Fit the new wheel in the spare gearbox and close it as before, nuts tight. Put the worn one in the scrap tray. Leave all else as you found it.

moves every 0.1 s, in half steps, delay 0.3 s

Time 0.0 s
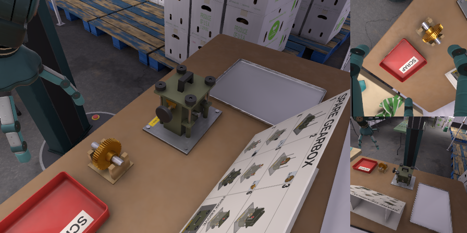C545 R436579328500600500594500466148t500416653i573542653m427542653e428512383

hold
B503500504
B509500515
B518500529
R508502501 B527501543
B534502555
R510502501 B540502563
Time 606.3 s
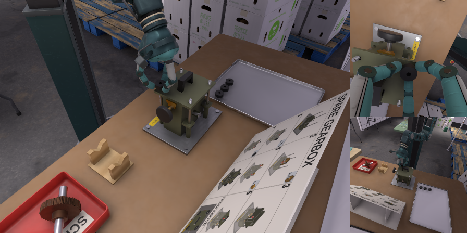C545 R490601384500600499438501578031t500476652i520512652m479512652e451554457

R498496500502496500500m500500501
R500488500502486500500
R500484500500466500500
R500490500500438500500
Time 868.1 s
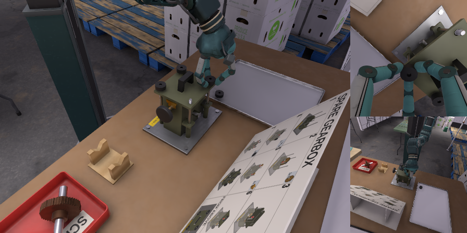C545 R526602391500600500409500542024t500480651i518511651m483510651e465551447

hold
Rt500517491i478487486m521487487
Rt500506498i492495497m508495497
Rt500499500i501500500m499500500
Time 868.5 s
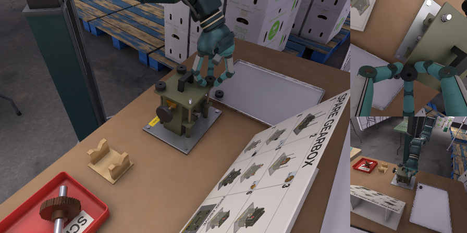C545 R526602391500600500418500557024t500480651i518511651m483510651e464551448

Rt500499500
Rt500499499i501501499m499501499
Rt500499499i501501499m498501499
R500500500t500495500i505503500m495503501
R500500500t500493500i506504500m494504501
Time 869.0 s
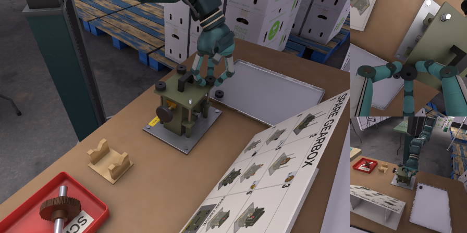C545 R525601391500600500418500557029t500477652i520512652m481511651e465551448

Rt500493501i505503501m494503502
Rt500496501
R500500500500498500500m497501501
R500500500500486500500
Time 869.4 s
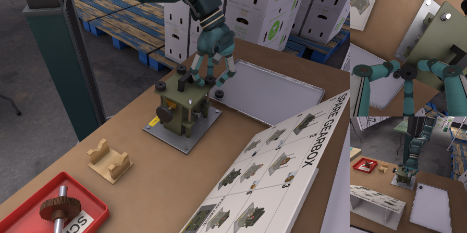C545 R525601392500600500418500557042t500470651i526515652m476514652e465551448

R500500500500470500500
R500500500500448500500
R500500500500430500500
R500500498500422500500
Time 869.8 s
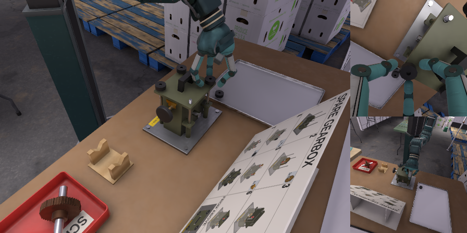C545 R525601392500600500412500547045t500469652i527515652m473515652e465551447

R500500498500420500500
R500498498500422500500
R500498498500426500500
R500500500502430500500
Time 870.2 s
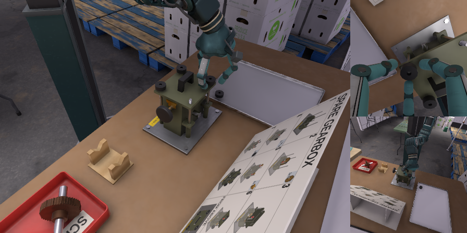C545 R525601392500600500400500491045t500469652i527515652m473515653e466548442

R500500500502438500500
R500498500500462500500
hold
R500500500
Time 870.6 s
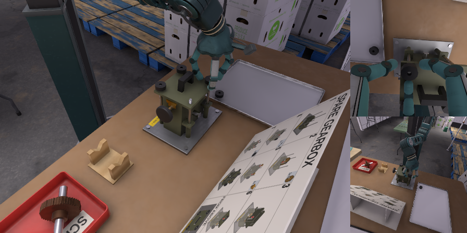C545 R525601392500600500418500442045t500469652i527515652m473515653e471544434

hold
R500500500500500500500t500502500i498499500m502499500
Rt500508500i493496500m507496500
Rt500511500i490494500m510494500
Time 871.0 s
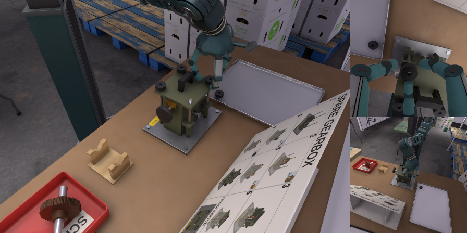C545 R526601391500600500422500438045t500469652i527515652m473515653e472544433

Rt500506500i496498500m504497500
Rt500507497i491495496m510494496
Rt500514493i481489489m520489489
Rt500522488i471483480m530483480
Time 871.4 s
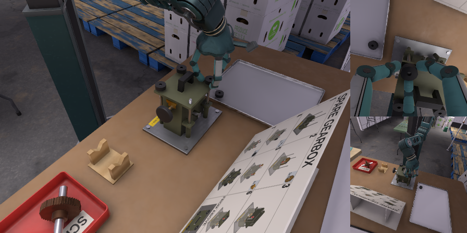C545 R526601391500600500422500438029t500478652i520512653m480512653e472544433

Rt500522488i470482479m530483479
R502498502500504500500
R502498502500528500500i471483480
R502498500500554500500
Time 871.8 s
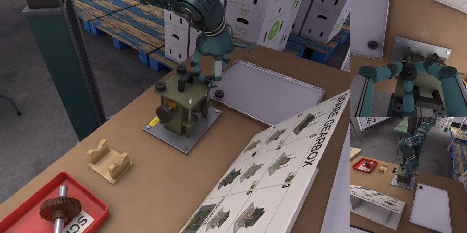C545 R525601391500600500422500438024t500480651i518511651m482510652e471544433

R502498500500564500500
R500498500500566498500
R500498500498566498500
R500498500498566500500
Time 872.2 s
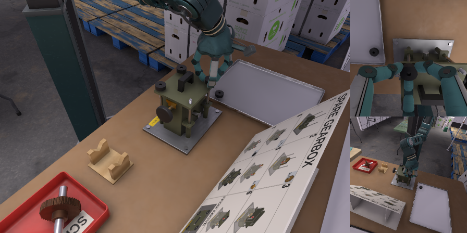C545 R525601391499600500406500467024t500480651i518510651m482510651e469546438

R500498500500568500500
R500498500500568500500
R500498500498566500500
R500498500498560500500
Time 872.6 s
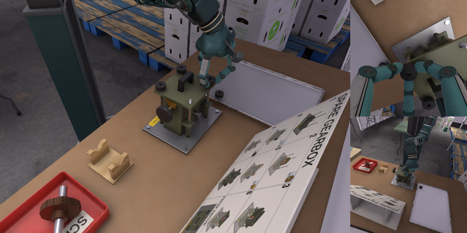C545 R525601391500600500402500518024t500480651i518510651m482510651e465550444

R500498500500538498500
hold
R500498500500502500500
hold
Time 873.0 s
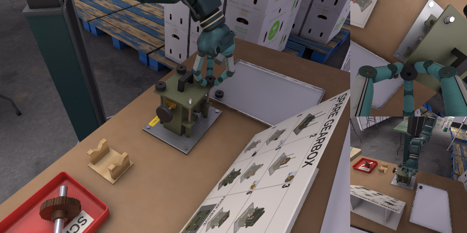C545 R526601391500600500417500556024t500480651i518510651m482510651e464551448

hold
Rt500517492i478487487m523487486
Rt500506497i492495496m508495496
Rt500499500i501500500m499500500
Rt500499500
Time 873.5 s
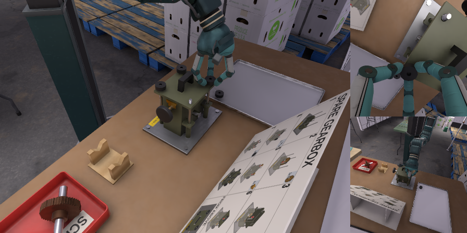C545 R526601391500600500417500557025t500480651i518511651m482510652e464551448

Rt500498500i501501500m499501500
Rt500498500i501501500m499501500
Rt500494500i505503500m494503500
Rt500493501i506503500m493504500
Rt500494501
Rt500496501i503502501
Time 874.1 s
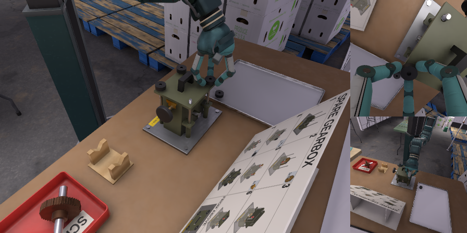C545 R526601391501600500418501557032t500476651i522512652m479512652e465551448

R500500500500498500500
R500500500500486500500
R498500500500472500500
R498502500500448502500
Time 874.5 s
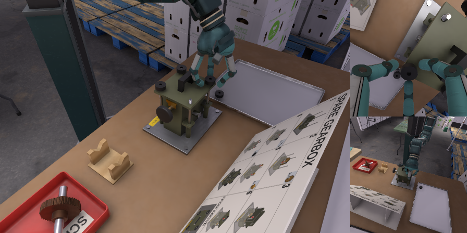C545 R526601391501600500417501556045t500469652i527515652m473516652e465551448

R500502502500428502500
R500500500500422500500
R500498498500420498500
R500498498502422500500
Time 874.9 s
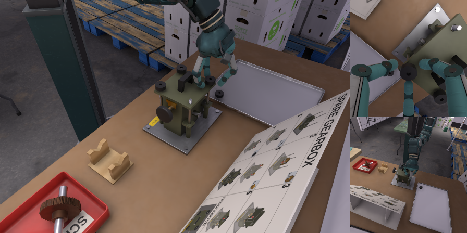C545 R525601392499600500402499522046t500469652i527516653m473516652e465550445

R502500500502426500500
R502500500500430500500
R500500500500438500500
R500500500500462500500
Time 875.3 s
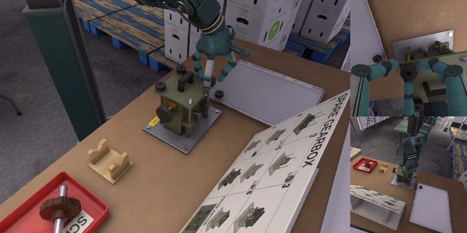C545 R526601392500600500407500464046t500469652i527516653m473516652e469546437

hold
hold
hold
Rt500505500i495497500m504498500
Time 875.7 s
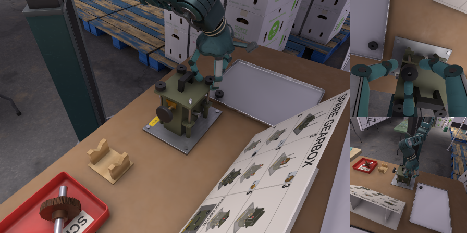C545 R526601392500600500422500437046t500469652i527516653m473516652e472544433

Rt500511500i490494500m509495500
Rt500511500i490494500m510494500
Rt500502499i496498498m503498499
Rt500509496i486492493m513493494
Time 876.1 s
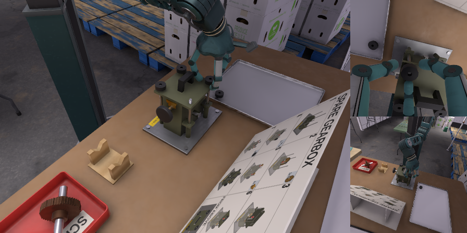C545 R526601392500600500422500438037t500474652i523513653m476514652e472544433

Rt500517491i477487486m521488487
R500498500500514500500i477487486m521488488
R498498500500542500500
R498498500500562500500
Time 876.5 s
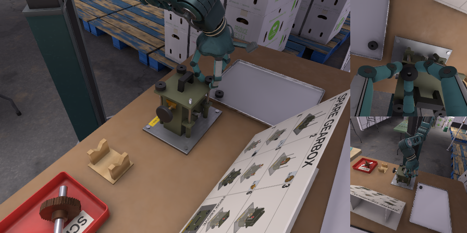C545 R526602391500600500422500438025t500480651i518511652m482510651e472544433

R498498500500566500500t500517492i476486486m521488487
R498496500500566500500t500519490i473485483m524486485
R498496500500568500500t500522488i471483480m527485482
R498498500498568500500t500523488i469482479m528484481
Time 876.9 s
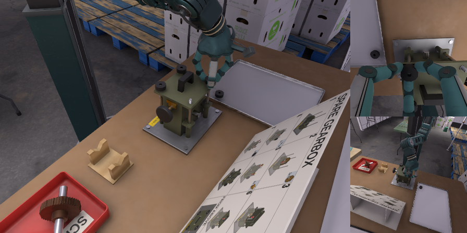C545 R526602391500600500404500473024t500480651i518510652m482510651e468547439

R498498500498566500500
R496496502498566500500
R496496502500568500500
R498498502500552498500
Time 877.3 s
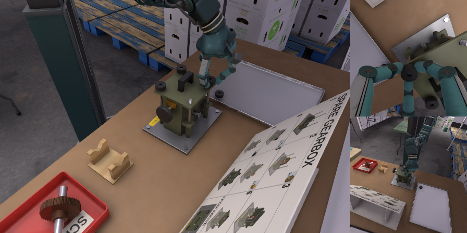C545 R526602391500600500403500523024t500480651i518510652m482510651e465550445

R498496502498524498500
hold
hold
Rt500517491i476486485m522488487
